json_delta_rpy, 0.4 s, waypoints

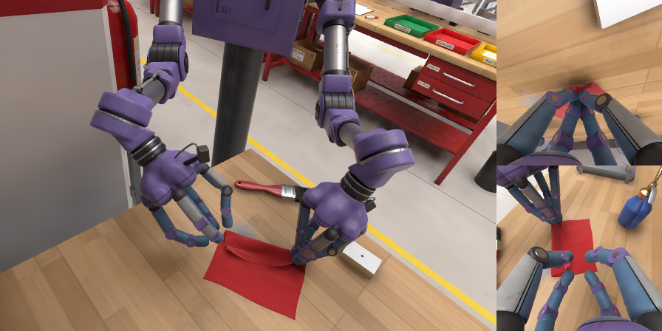R 772 97 997, 19 73 -66, 57 -62 -53, 36, tips 0 -27 179, 27 0 179, 0 28 178, -28 0 178. L 741 283 949, 24 -30 -93, 16 95 -26, 0, tips 0 11 182, 13 0 181, 2 -5 181, -9 2 183. Camera 1151 152 1506, -76 -3 -65, -18 97 16

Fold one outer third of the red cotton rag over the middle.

{"right": {"position": {"x": -0.2, "y": 0.1, "z": 0.3}, "grip": 0.19, "thumb": {"thumb_x": 0.0, "thumb_y": 0.0, "thumb_z": 0.7}, "index": {"index_x": -0.3, "index_y": -0.2, "index_z": 0.1}, "middle": {"middle_x": 0.4, "middle_y": 0.5, "middle_z": 0.1}, "ring": {"ring_x": -0.4, "ring_y": -0.5, "ring_z": -0.2}}, "left": {"position": {"x": -24.8, "y": 3.2, "z": -13.1}, "rotation": {"roll": -0.1, "pitch": 0.3, "yaw": -0.1}, "thumb": {"thumb_x": 0.0, "thumb_y": -33.2, "thumb_z": -22.9}, "index": {"index_x": -44.0, "index_y": -0.9, "index_z": -33.7}, "middle": {"middle_x": -1.7, "middle_y": 44.2, "middle_z": -33.2}, "ring": {"ring_x": 48.8, "ring_y": -1.3, "ring_z": -35.5}}}
